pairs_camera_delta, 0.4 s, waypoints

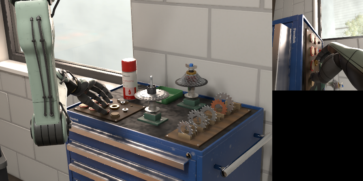R -129 63 1740, 73 61 30, -1 -43 90, 55, tips 20 19 149, 27 92 150, 5 93 150, -16 94 145. Base. Camera 656, -5 -94 -33

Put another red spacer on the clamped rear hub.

position x=-1 y=+11 z=+5 grip=+1 thumb thumb_x=+0 thumb_y=+0 thumb_z=-1 index index_x=+0 index_y=+0 index_z=+0 middle middle_x=+0 middle_y=+0 middle_z=+0 ring ring_x=+0 ring_y=+0 ring_z=+0
